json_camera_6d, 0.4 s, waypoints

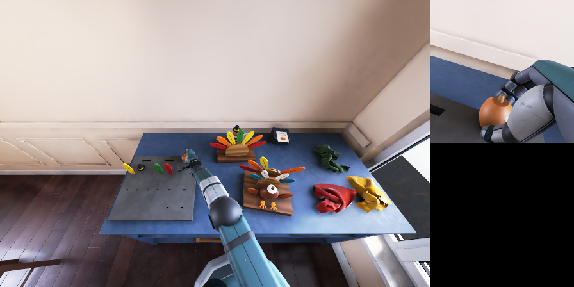R -199 93 958, -51 26 82, 6 -94 33, 43, tips 15 19 124, 22 76 125, 4 76 125. Base. Head 70 50. Camera 855, 0 -64 -77
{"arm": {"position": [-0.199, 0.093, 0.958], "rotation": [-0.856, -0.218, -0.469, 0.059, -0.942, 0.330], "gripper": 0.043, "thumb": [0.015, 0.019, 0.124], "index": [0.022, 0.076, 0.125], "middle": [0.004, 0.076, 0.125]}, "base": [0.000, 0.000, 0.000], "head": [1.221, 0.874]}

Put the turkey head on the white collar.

{"arm": {"position": [-0.185, 0.054, 0.914], "rotation": [-0.858, -0.227, -0.461, 0.073, -0.942, 0.328], "gripper": 0.027, "thumb": [0.016, 0.031, 0.122], "index": [0.020, 0.066, 0.124], "middle": [0.004, 0.069, 0.125]}, "base": [0.000, 0.000, 0.000], "head": [1.221, 0.874]}
